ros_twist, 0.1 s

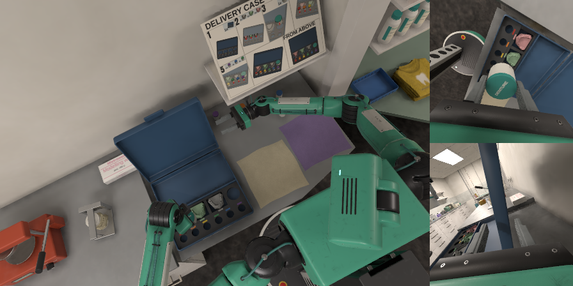R 630 149 146, 1 100 0, 97 -1 -24, 52. L 308 426 288, 4 -13 -99, 96 27 0, 55. Base. Camera 56 272 1365, 39 -5 -92, -43 -89 -14

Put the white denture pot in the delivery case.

right_twist: {linear: {x: -0.004, y: -0.030, z: 0.001}, angular: {x: 0.00, y: 0.00, z: 0.00}}
right_gripper: {position: 0.052}
left_twist: {linear: {x: 0.052, y: -0.126, z: -0.134}, angular: {x: -0.03, y: -0.01, z: -0.32}}
left_gripper: {position: 0.050}
cmd_vel: {linear: {x: 0.000, y: 0.000}, angular: {z: 0.00}}
